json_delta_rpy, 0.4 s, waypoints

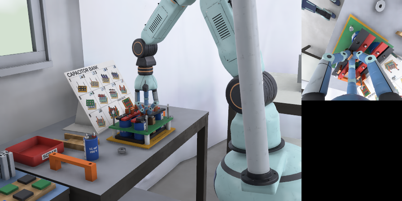R 393 -85 125, 0 0 -100, 100 -1 0, 0, tips 0 -11 145, 4 4 145, -6 4 145. Base. Camera -218 948 493, 48 -84 -26, -87 -49 -2

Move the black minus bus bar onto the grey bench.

{"arm": {"position": {"x": -2.7, "y": -29.5, "z": 43.4}, "grip": 0.33, "thumb": {"thumb_x": 0.0, "thumb_y": 33.6, "thumb_z": -25.6}, "index": {"index_x": -35.3, "index_y": -22.4, "index_z": -42.4}, "middle": {"middle_x": 35.5, "middle_y": -21.3, "middle_z": -39.5}}, "base": {"forward": -0.1, "left": 0.0, "turn_left": 0.0}}
